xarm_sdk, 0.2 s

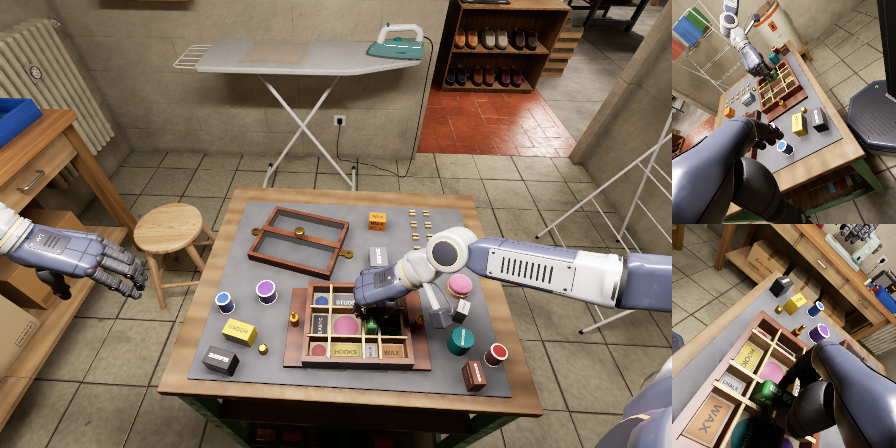R 413 -106 77, 0 0 -100, 12 99 0, 9, tips 15 30 124, 16 63 125, 7 45 63, -10 42 56, -22 41 51. L 430 364 211, 0 0 -100, 3 100 0, 96, tips 15 12 123, 21 -106 124, 4 -106 125, -13 -107 122, -28 -104 102. Base. Camera 112 -6 696, 67 -6 -74, -9 -100 0
right.set_servo_cartesian([413.2, -105.6, 77.4, 179.8, 0.1, 173.0])
right.set_gripper_position(81)
right.move_thumb(15.1, 29.8, 124.0)
right.move_index(15.6, 62.7, 125.2)
right.move_middle(6.5, 45.3, 62.6)
right.move_ring(-10.0, 42.0, 56.1)
right.move_little(-21.8, 41.4, 51.3)
left.set_servo_cartesian([429.7, 363.7, 211.3, -180.0, 0.1, 178.3])
left.set_gripper_position(850)
left.move_thumb(15.0, 12.0, 123.1)
left.move_index(21.1, -105.7, 124.2)
left.move_middle(4.0, -106.2, 125.3)
left.move_ring(-12.5, -106.9, 121.5)
left.move_little(-28.1, -104.4, 102.2)
base.move(0.0, 0.0, 0.0)

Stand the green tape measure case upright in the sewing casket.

right.set_servo_cartesian([413.2, -105.5, 71.9, 179.8, 0.1, 173.0])
right.set_gripper_position(0)
right.move_thumb(16.0, 41.9, 120.3)
right.move_index(17.4, 50.5, 121.4)
right.move_ring(-10.5, 41.6, 56.6)
right.move_little(-21.1, 40.6, 52.0)
